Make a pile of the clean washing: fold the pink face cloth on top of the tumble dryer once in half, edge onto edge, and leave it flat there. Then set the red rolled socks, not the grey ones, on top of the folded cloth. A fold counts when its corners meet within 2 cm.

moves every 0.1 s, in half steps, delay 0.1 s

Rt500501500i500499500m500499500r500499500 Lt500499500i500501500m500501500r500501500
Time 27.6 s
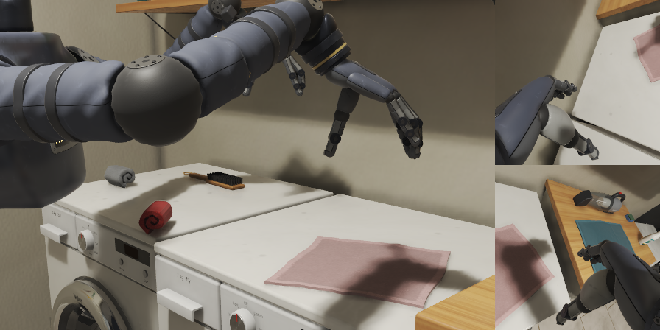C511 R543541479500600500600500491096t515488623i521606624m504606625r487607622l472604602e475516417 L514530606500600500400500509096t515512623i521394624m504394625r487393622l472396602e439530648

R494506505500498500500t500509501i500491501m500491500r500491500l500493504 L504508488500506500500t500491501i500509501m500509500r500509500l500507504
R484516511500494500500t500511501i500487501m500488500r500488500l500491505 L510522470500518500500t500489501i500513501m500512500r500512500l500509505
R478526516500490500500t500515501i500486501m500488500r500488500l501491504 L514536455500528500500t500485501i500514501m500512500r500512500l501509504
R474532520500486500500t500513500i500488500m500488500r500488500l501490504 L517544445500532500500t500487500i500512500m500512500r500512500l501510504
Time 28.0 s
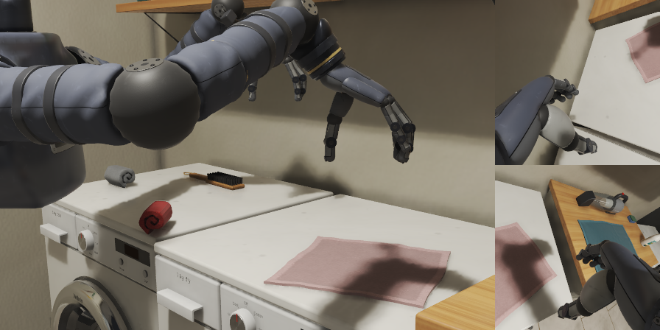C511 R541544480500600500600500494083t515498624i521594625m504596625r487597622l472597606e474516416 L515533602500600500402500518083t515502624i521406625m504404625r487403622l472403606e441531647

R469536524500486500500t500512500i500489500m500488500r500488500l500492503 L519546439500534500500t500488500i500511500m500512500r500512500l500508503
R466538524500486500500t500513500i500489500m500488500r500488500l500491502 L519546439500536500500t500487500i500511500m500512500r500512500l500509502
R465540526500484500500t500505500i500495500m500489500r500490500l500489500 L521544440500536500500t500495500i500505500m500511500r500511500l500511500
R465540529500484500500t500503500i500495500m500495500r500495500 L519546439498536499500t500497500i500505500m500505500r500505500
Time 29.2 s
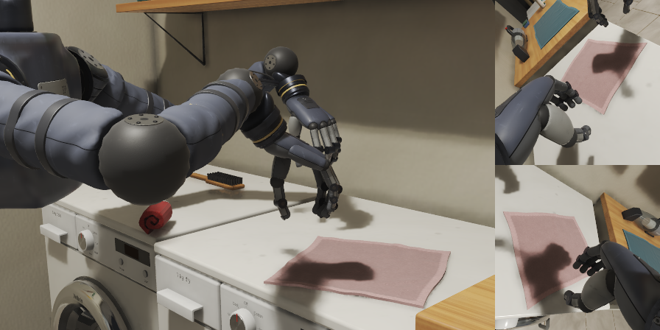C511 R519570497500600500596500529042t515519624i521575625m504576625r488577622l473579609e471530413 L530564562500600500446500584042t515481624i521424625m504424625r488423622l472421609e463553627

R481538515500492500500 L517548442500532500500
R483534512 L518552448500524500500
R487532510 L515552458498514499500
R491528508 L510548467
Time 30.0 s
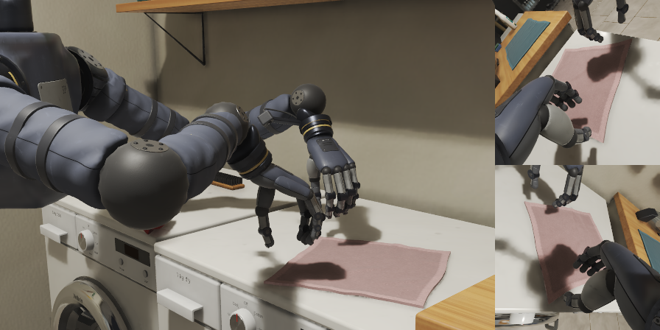C511 R513581501500600500594500534043t515518624i521576625m504576625r488577622l473579609e470537414 L535581546500600500467500594043t515482624i521424625m504424625r488423622l472421609e470560613

hold
hold
R497522500502502501500 L501522508
R494544501 L503546512500502500500
R494552501 L503554510
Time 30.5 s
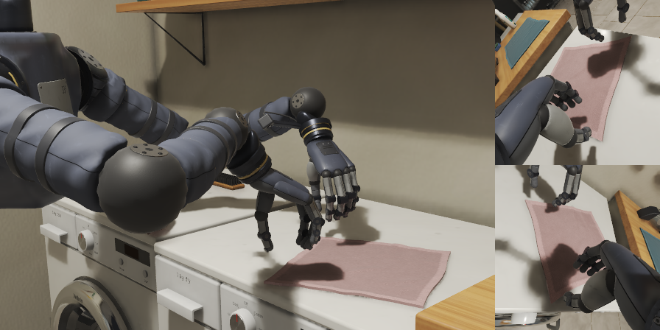C511 R513585501500600500594500533043t515518624i521576625m504576625r488577622l473579609e470538414 L535585547500600500467500594043t515482624i521424625m504424625r488423622l472421609e469561613

R497548500 L501548506
R500538500 L499540502
R500528500 L498528499
R500516500 L498516499
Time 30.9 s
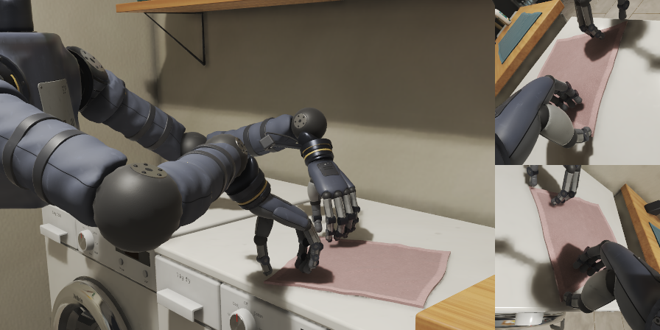C511 R513594501500600500594500533043t515518624i521576625m504576625r488577622l473579609e468544414 L536594548500600500467500595043t515482624i521424625m504424625r488423622l472421609e466565613

hold
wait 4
R497502500 L500502500
R497506500498500499500 L500504500498500499500
R498508499 L500504500
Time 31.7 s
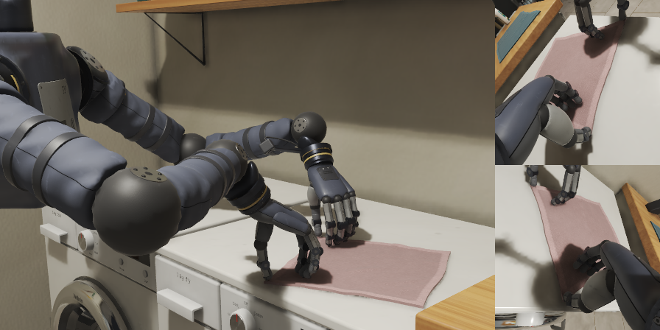C511 R512596501500600500594500533043t515518624i521576625m504576625r488577622l473579609e468545414 L535596548500600500467500595043t515482624i521424625m504424625r488423622l472421609e466565613

R500506500 L499502502
R500508500 L499504502
R500510500 L500506500
hold
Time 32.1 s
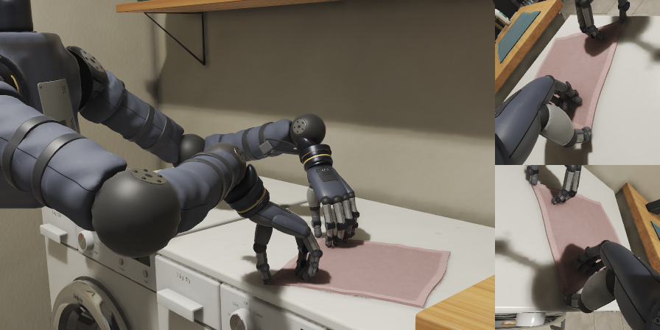C511 R512597501501600500594499533043t515517624i521576625m504576625r488577622l473579609e468545415 L535597548501600499467501595043t515482624i521424625m504424625r488423622l472421609e465566613

Rt500503500i500497500m500497500r500497500l500497500 L500508500t500497500i500503500m500503500r500503500l500503500
R503510500t500505500m500499500r500494500l500494500 L502510497t500495500m500501500r500506500l500506500
R504510501t501510499i500495500m500498500 L502508494t501490499i500505500m500502500
R507508501t501514498i500493499m500497500r500496500l500496500 L502510494t501486498i500507499m500503500r500504500l500504500
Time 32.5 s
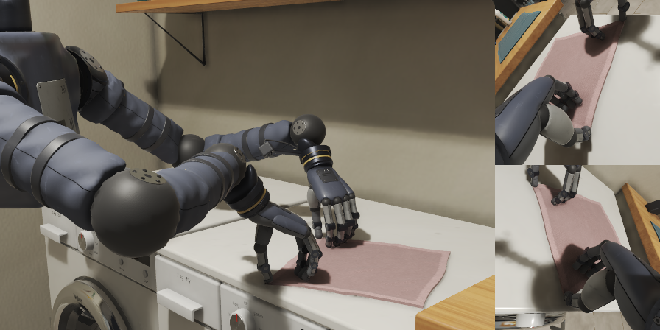C511 R512597502501600500594499533040t515519624i521574625m504575625r488573622l472575609e468546415 L536597548501600499467501595039t515480624i521426625m504426625r488427622l472425609e465566613

R509508502t501513498i500493499m500497500r500497500l500497500 L502510494t501487498i500507499m500504500r500503500l500503500
R509508502t501509498i500493499m500496500r500496500l500496500 L502508494t500491498i500507499m500504500r500504500l500504500
R506508502t500506499i500494499m500497500r500496500l500496500 L502508494t500494498i500506499m500504499r500505500l500504500
R506508502t500505499i500495499m500497500r500496500l500496500 L502508494t500496499i500506499m500503500r500504500l500504500
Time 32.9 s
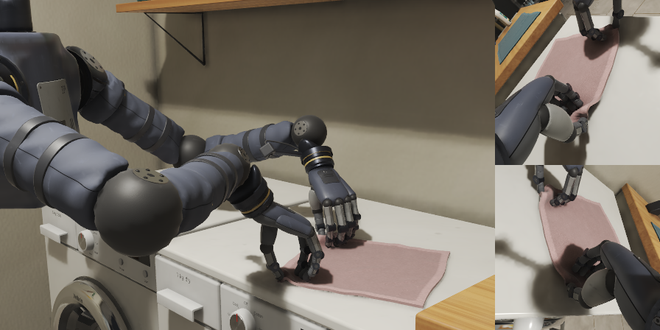C511 R514597502501600500594499533020t516533622i521567624m504569624r488568622l472570609e468546416 L536597546501600499467501595019t516466622i521432625m504431624r488432622l472430609e466566612

R506508502i500495499m500498500r500497500l500497500 L502508494m500502500r500503500l500503500
R506508499t500503500i500496500r500497500l500497500 L504508495t500498500r500502500l500503500
R506506499t500503500i500497500m500499501r500497500l500497500 L504508495t500497500i500503500m500501501r500503500l500503500
R507506501i500497500m500499501 L504508495
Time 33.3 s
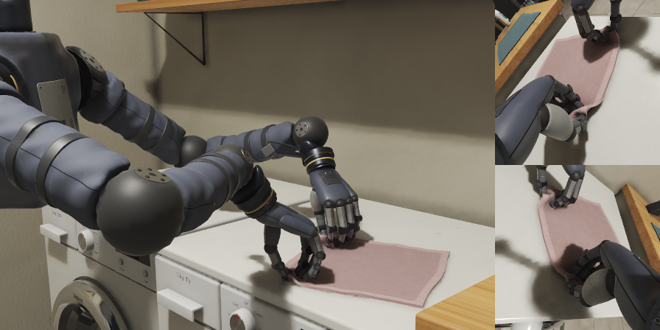C511 R515597503501600500594499533011t516537622i521563624m504565623r488564622l472566609e469546416 L536597545501600499467501595011t516463621i521438623m504435624r488436622l472434609e467566611

R507508501t500503500i500497500m500498501r500497500l500497500 L504508495m500501501r500502500l500502500
R504508501t500503499i500497500 L502508497t500497499i500502500m500501500r500502500l500502500
Rt500503499m500499501r500497500l500497500 Lr500502500l500502500
Rt500504499i500497500m500499500l500497500 Lm500500501r500502500
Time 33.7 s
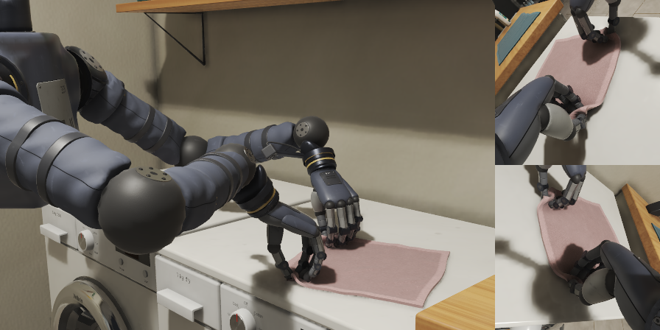C511 R516597503501600500594499533005t516540622i521559624m504561624r488560622l472562609e469545417 L537597544501600499467501595006t516460621i521441623m504438623r488439622l472437609e467566610

Rr500498500 Ll500501500
Rm500499500 Lt500497500m500500501
Rt500504499r500498500l501499500 Li500501501r500501500l501501500
Rt500505499i500497500 Li500502500
Ri500497499m500499500l500499500 Lt500496499m500501500r500502500l500502500
R501506498i500496499r500499500l500499500 Li500503499l500502500
R501496498t500506498m500498500r500499500l500499500 L502496501t500495499i500503500
R503480500l500499500 L503480500
